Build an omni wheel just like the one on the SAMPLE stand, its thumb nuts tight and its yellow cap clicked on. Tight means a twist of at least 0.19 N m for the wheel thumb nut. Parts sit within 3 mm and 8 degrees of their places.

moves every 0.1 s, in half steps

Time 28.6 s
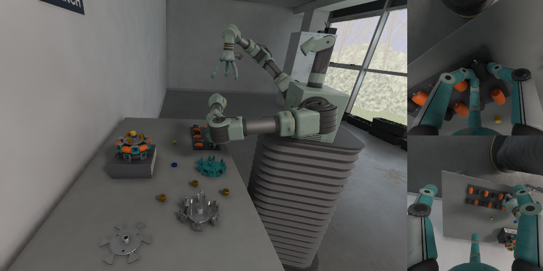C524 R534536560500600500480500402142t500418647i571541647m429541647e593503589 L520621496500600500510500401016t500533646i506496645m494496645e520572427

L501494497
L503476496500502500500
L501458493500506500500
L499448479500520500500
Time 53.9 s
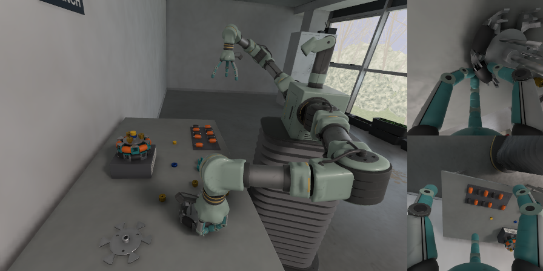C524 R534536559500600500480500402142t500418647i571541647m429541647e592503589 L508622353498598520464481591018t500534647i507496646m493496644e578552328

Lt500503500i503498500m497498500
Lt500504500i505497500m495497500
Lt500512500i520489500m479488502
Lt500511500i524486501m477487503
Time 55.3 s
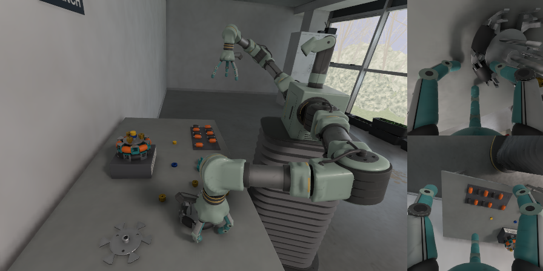C524 R534536559500600500480500402142t500418647i571541647m429541647e592503589 L508622353498598520464481591062t500539647i534481647m467481647e578552328

R514498558 L501424502
R522498583 L504396503
R523498591 L505390506
R521498581 L504402518
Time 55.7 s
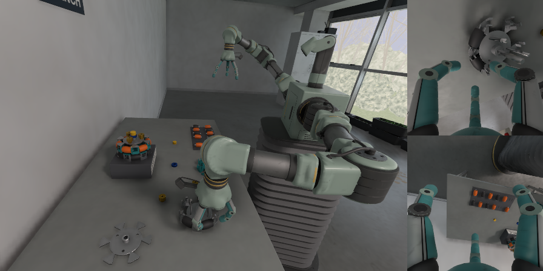C524 R536536569500600500480500402142t500418647i571541647m429541647e598504592 L508610353498598520464481591062t500539647i534481647m467481647e579550327

R516498561500500500500 L505420538498502501500
R508498536 L505440575497504499500
L508452609496506500500
L510466637496506500500e445486524
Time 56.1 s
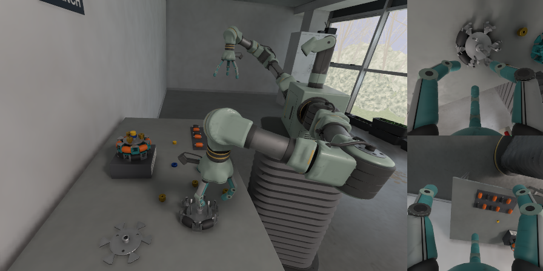C524 R538536579500600500480500402142t500418647i571541647m429541647e601504594 L509596363498598518465482592062t500539647i534481647m467481647e576548328

L511476650496506500500e433480532
L512484656496506500500e422482537
L512492656496508500500
L512498656496508500500
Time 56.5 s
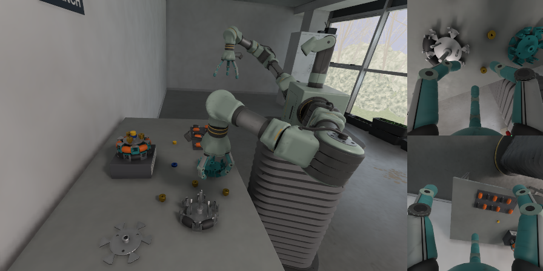C524 R538536579500600500480500402142t500418647i571541647m429541647e601504594 L511593389498599515469486594062t500539647i534481647m467481647e564546334

L511502654496508500500
L511506654496506500500
L511508654496506502500
L511510654496508502500
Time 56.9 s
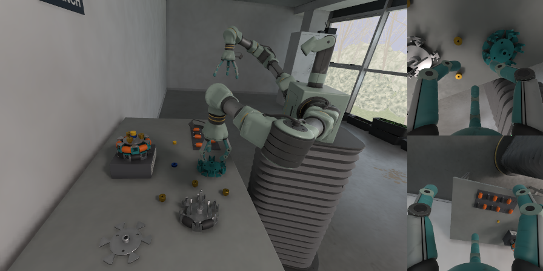C524 R538536579500600500480500402142t500418647i571541647m429541647e602504594 L512594412499599512473488595062t500539647i534481647m467481647e546545347

L511512654496508502500
L511512654496508500500
L513516653496506500500
R504498498 L512516651496506500500
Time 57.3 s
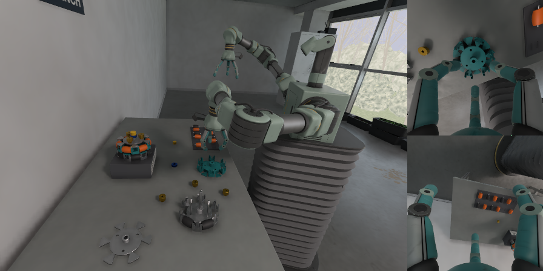C524 R538536579500600500480500402142t500418647i571541647m429541647e602504594 L514597442499600508478492597062t500539647i534481647m467481647e529545369

L512518651496508500500
L509520650496508502500
L512522651496508502500
L511524650496506502500
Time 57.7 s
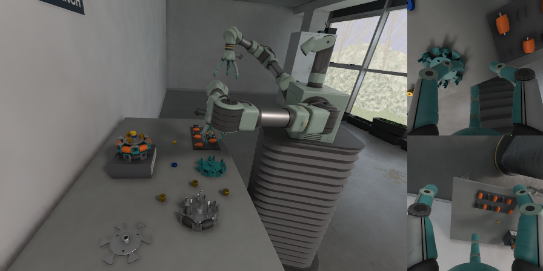C524 R538536579500600500480500402142t500418647i571541647m429541647e602504594 L515601469499600505482495598062t500539647i534481647m467481647e519546396

L511524650496506500500
L510526648497506499500
L512528647497508499500
L512532643498508501500
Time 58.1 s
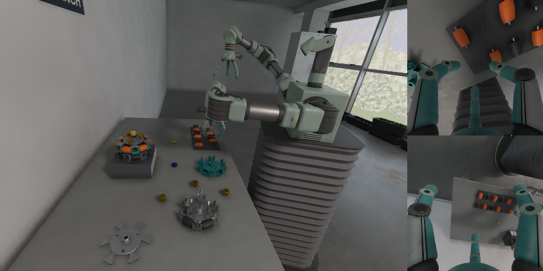C524 R538537579500600500480500402142t500418647i571541647m429541647e602504594 L517606495500600502486498599062t500539647i534481647m467481647e517547423

L510534633496506502500
L508532605
L506528573498504501500
L504518536
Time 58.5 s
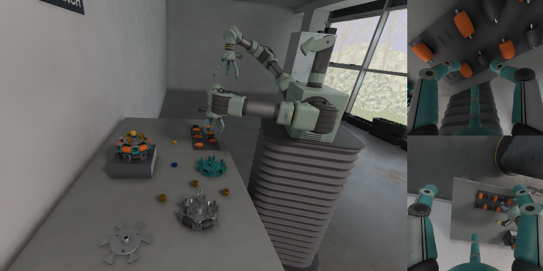C524 R538537579500600500480500402142t500418647i571541647m429541647e602504594 L518612515500600499489501599062t500539647i534481647m467481647e522550445

L502508513
hold
hold
hold
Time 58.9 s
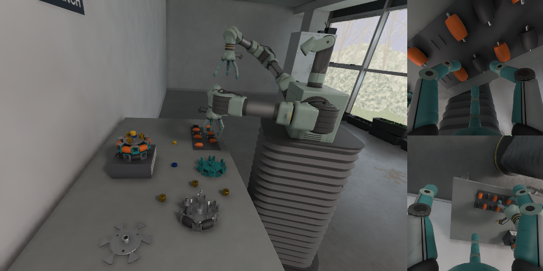C524 R538536579500600500480500402142t500418647i571541647m429541647e602504594 L518613517500600500490500599062t500539647i534481647m467481647e523550447

hold
hold
L502498495
hold
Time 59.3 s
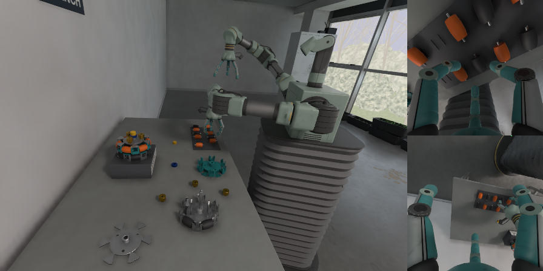C524 R538537579500600500480500402142t500418647i571541647m429541647e602504594 L518613517500600500490500599062t500539647i534481647m467481647e523550447

hold
hold
L503500496
L502512495
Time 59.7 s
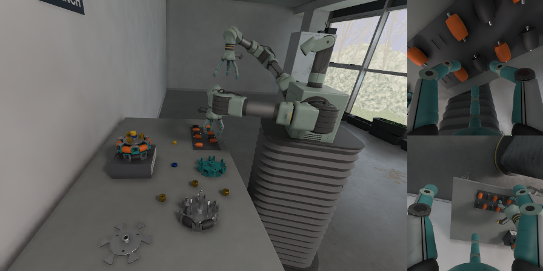C524 R538536579500600500480500402142t500418647i571541647m429541647e602504594 L518613517500600500490500599062t500539647i534481647m467481647e523551446

L504528494e501530497
L504540494
L503542496
L501528497501500502500
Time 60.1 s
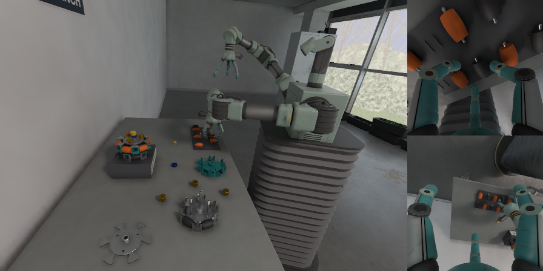C524 R538536579500600500480500402142t500418647i571541647m429541647e602504594 L518620516500600500490500599062t500539647i534481647m467481647e523556446

hold
hold
hold
Lt500496500i496502500m503502500
Lt500495500i495503500m504503500
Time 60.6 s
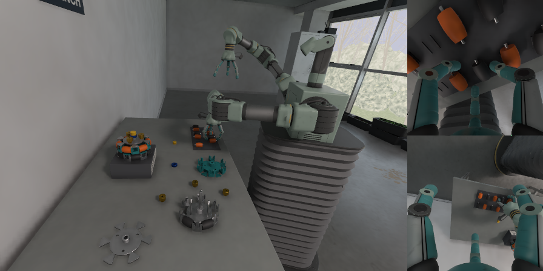C524 R538536579500600500480500402142t500418647i571541647m429541647e602504594 L518621516500600500490500599061t500538647i533481647m467481647e523557446

Lt500495500
Lt500495500i495503500m504502500
Lt500495500i495503500m504502500
L503498496t500499500i495503500m504502500
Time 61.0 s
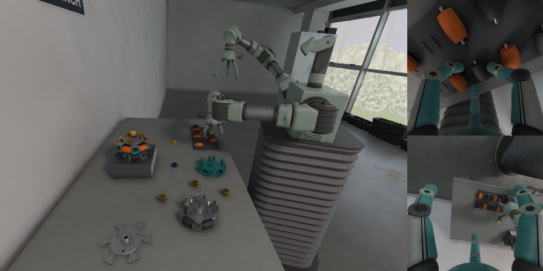C524 R538536579500600500480500402142t500418647i571541647m429541647e602504594 L518621516500600500490500599048t500533647i527484647m472484646e523557446

Lt500501500i495503500m504502500
Li495503500m504502500
Li495503499m504502500
Li495503499m504502500
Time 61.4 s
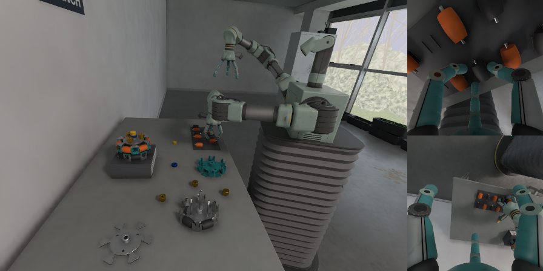C524 R538536579500600500480500402142t500418647i571541647m429541647e602504594 L518621516500600500490500599042t500534647i521488647m476486646e523557446

Li495503500m504502500
Lm504502500
Li496502500m504502500
Li495503500m504503500
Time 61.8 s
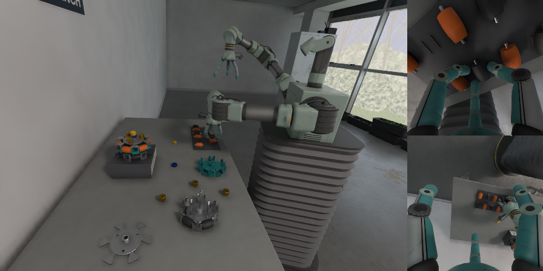C524 R538536579500600500480500402142t500418647i571541647m429541647e602504594 L518621516500600500490500599035t500534647i517490647m481489647e523557446

Li495503500m504503500
Li496503500m504503500
Li495503500m504502500
Lm504502500
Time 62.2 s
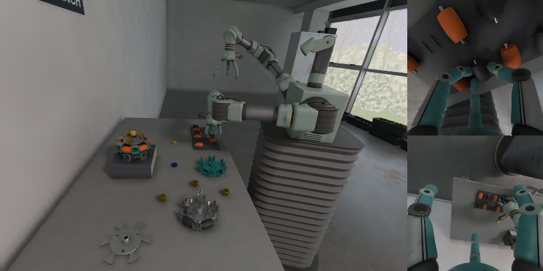C524 R538536579500600500480500402142t500418647i571541647m429541647e602504594 L518621516500600500490500599027t500534647i511494647m485492647e523557446

Lm504502500
Lm504502500
Lm505503500
Lt500494498i494504496m504502497
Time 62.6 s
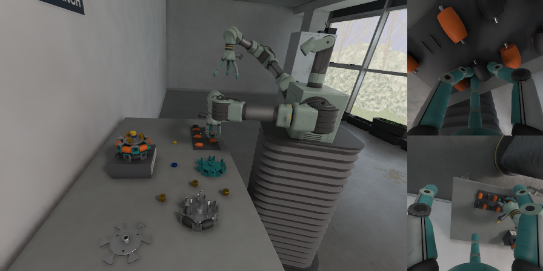C524 R538536579500600500480500402142t500418647i571541647m429541647e602504594 L518621516500600500490500599022t500535647i510494647m490494647e523557446

Lt500490497i489507493m508505494
Lt500487496i486508491m511506492
Li489508493m508506494
Lt500488496i491508494m508505495
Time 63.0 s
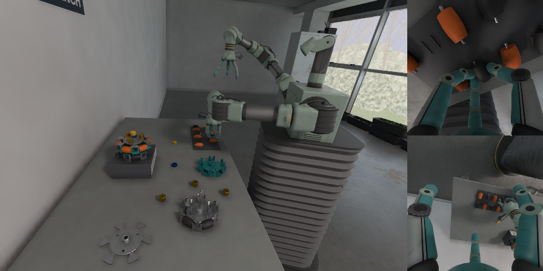C524 R538536579500600500480500402142t500418647i571541647m429541647e602504594 L518621516500600500490500599016t500532646i505495645m493496644e523557446

hold
hold
L503476496
L501454488500498500500i492509494
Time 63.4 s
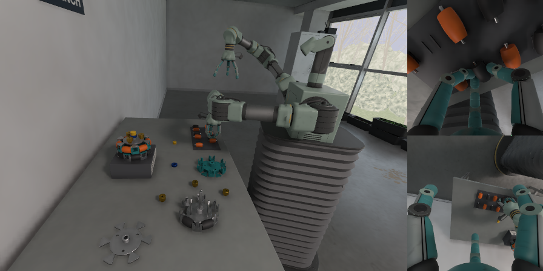C524 R538536579500600500480500402142t500418647i571541647m429541647e602504594 L519621516500600500490500599016t500532646i505495645m493495644e523557446

L502436462498490501500
L503434428497482504500
L504440387495472504500
L504448363494464507500e475472381
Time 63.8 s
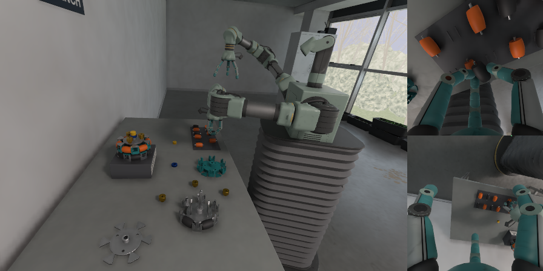C524 R538537579500600500480500402142t500418647i571541647m429541647e602504594 L519611509498600499483501599016t500532646i505495645m493495644e519549436

L505458347494460507500i493510494e480478370
L505466343494458507500e488484368
L504472341493458508500e497488362
L504478341493458508500e506490362
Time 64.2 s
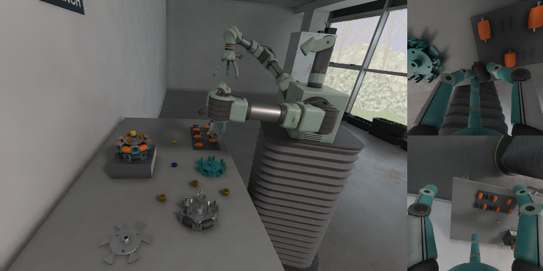C524 R538536579500600500480500402142t500418647i571541647m429541647e602504594 L519604480494600495458502591016t500532646i506495645m493496644e517546413

L505482338493458508500
L505484338495456509500
L505488338495456509500
L505492338496458511500t500488496i494510495m508505495
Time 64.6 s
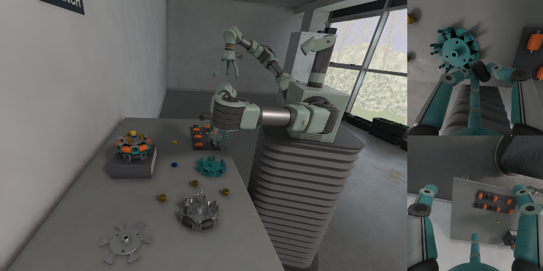C524 R538536579500600500480500402142t500418647i571541647m429541647e602504594 L519601453490599490436501577016t500532646i506495645m493496644e521544388

L506496340494458512500
L504498341495458513500
L504502341497458512500
L504506341497458512500
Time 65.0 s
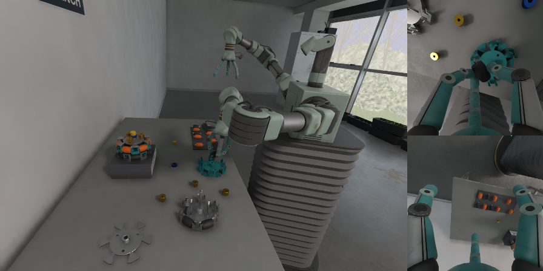C524 R538536579500600500480500402142t500418647i571541647m429541647e602504594 L519601425486598486419497559016t500532646i506496645m494496644e532543363

L506512340497458512500
L506516340498458514500
L505522343498460514500
L504530345500460513500i494511495m507506495
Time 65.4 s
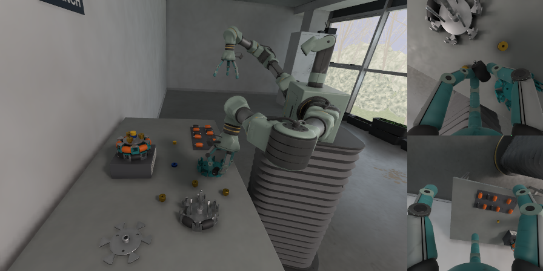C524 R538536579500600500480500402142t500418647i571541647m429541647e602504594 L520604397482597481407490537016t500532646i506496645m494496644e552546342

L506538353500464513500
L505542367500466513500
L506538395499474512500
L503532428498480510500
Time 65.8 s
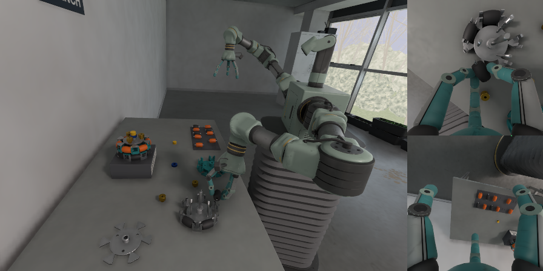C524 R538536579500600500480500402142t500418647i571541647m429541647e602504594 L520610376480595478403484519016t500533646i507496646m494496643e573550330

L501518460
hold
hold
hold
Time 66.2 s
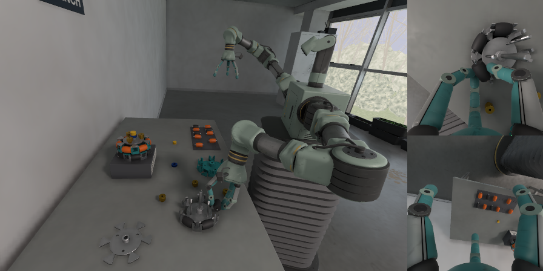C524 R538536579500600500480500402142t500418647i571541647m429541647e601504594 L520614369478595476403481513016t500533646i507496646m494496643e577551328

hold
hold
hold
L504498503
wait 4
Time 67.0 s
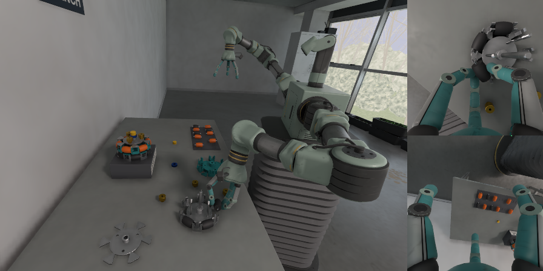C524 R538536579500600500480500402142t500418647i571541647m429541647e602504594 L520614369478595476403481513016t500533646i507496646m494496643e576551328

L503500501496500500500
L502502504493502499500
L502504504493502499500i494510495m506507495
L501506502
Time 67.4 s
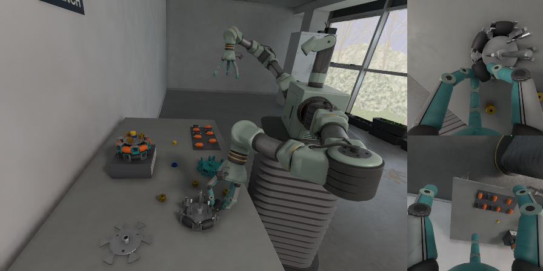C524 R538536579500600500480500402142t500418647i571541647m429541647e602504594 L520615369479594473403482514016t500533646i507496646m494496643e575551329

L503508501498500501500
L503508501501500502500
L503506501509500500500
L502504499520500500500
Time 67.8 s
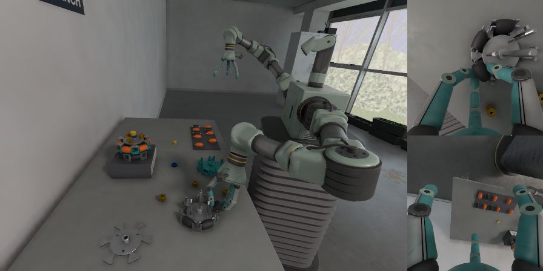C524 R538536579500600500480500402142t500418647i571541647m429541647e602504594 L520616369478594474403482514016t500533646i507496646m494496643e575551329

L503504496528500498500
L502506495531500496500
L502508495525500497500
L502510495515500499500
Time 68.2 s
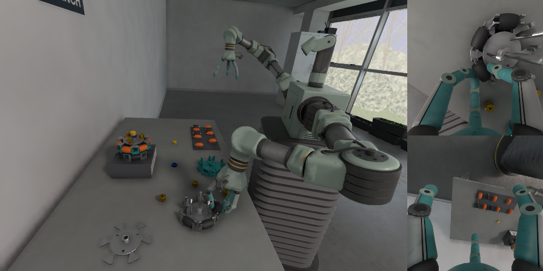C524 R538536579500600500480500402142t500418647i571541647m429541647e602504594 L520618369481597489402482511015t500533646i507496646m494496643e582551326

L501510497507500501500
L502510499
L503512501
L503512501
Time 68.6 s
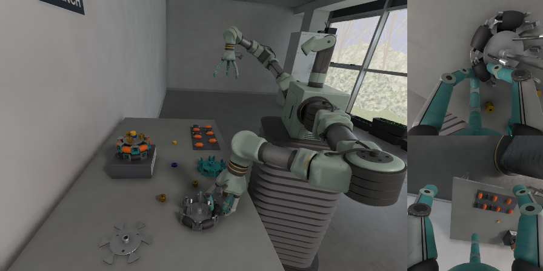C524 R538536579500600500480500402142t500418647i571541647m429541647e601504594 L520620369480598492402481510015t500533646i507496646m494496643e583551326

L502512499
L502508499
hold
hold
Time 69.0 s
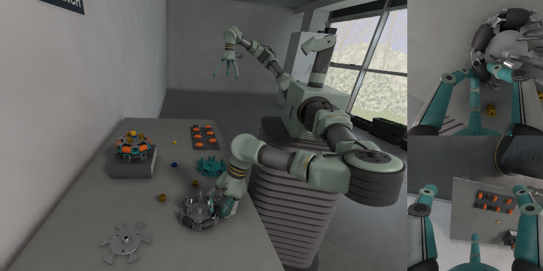C524 R538536579500600500480500402142t500418647i571541647m429541647e601504594 L520622369480598492402481510015t500533646i507496646m494496643e583551326

Lm505508495
hold
Lt500489497i495507496m505506496
Lt500495499i498503499m502502499
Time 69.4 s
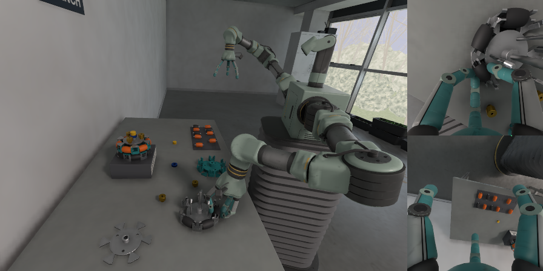C524 R538536579500600500480500402142t500418647i571541647m429541647e601504594 L520622369480598492402481510016t500533646i507496646m494497643e583551326

Lt500501500i501500500m500499500
Lt500501500i502499500m498499500
Lt500503500i503499500m497498500
Lt500503500i504498500m496498500
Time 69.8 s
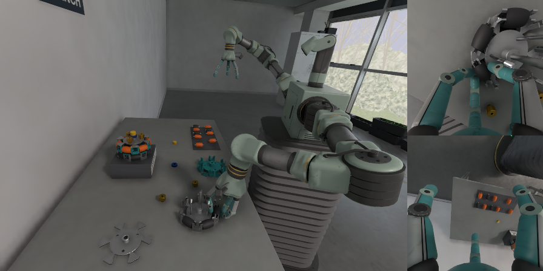C524 R538536579500600500480500402142t500418647i571541647m429541647e601504594 L520622369480598492402481510020t500535647i508495646m493495644e583551326

Lt500510500i516491500m483491502
Lt500513500i525486500m477487503
Lt500508500m479488502
Lt500501500
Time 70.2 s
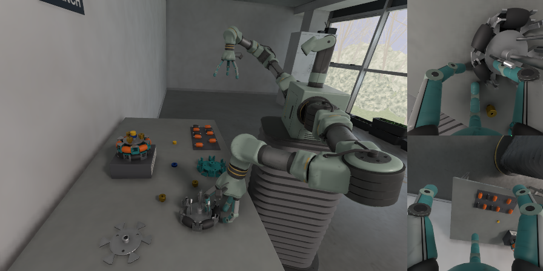C524 R538536579500600500480500402142t500418647i571541647m429541647e601504594 L520622369480598492402481510058t500547647i529484647m473484646e583551326

Lt500496500i505497500m493496500
Lt500494500
Lt500494499
Lt500496500
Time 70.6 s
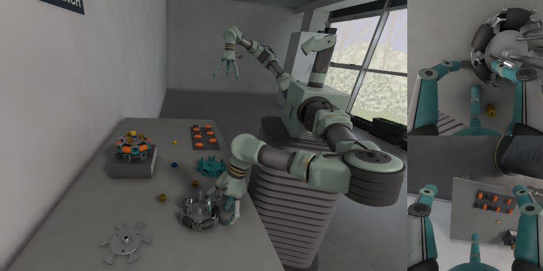C524 R538536579500600500480500402142t500418647i571541647m429541647e601504594 L520622369480598492402481510063t500542647i534481646m467481646e583551326

Lm499499501
Lt500499500
L503496501
L503484501m498499501
L506468504
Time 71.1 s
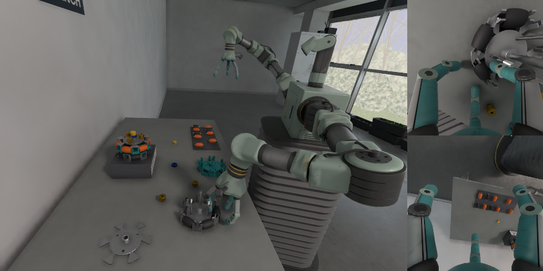C524 R538536579500600500480500402142t500418647i571541647m429541647e601504594 L520621369480598492402481510062t500539646i534481646m466480647e583551326

L524456513m499500500
L547454524m500500499
L561460531
L560466529
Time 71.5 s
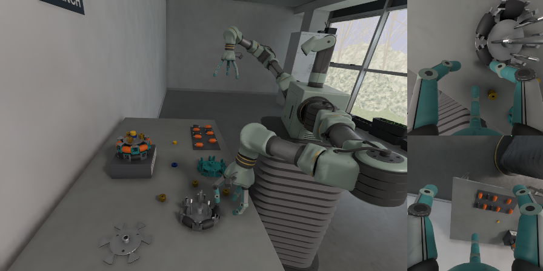C524 R538536579500600500480500402142t500418647i571541647m429541647e601504594 L528614373480598492402481511062t500539646i534481646m466480646e586550325

L541478521
L523488511
hold
hold
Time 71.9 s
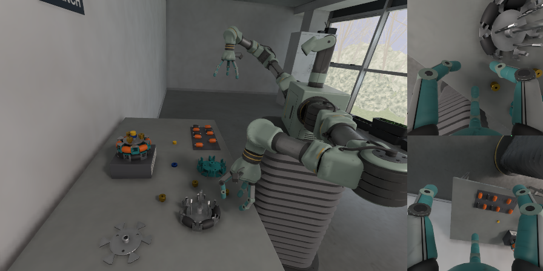C524 R538536579500600500480500402142t500418647i571541647m429541647e601504594 L531612374480598492402481510062t500539646i534481646m466480646e588550325

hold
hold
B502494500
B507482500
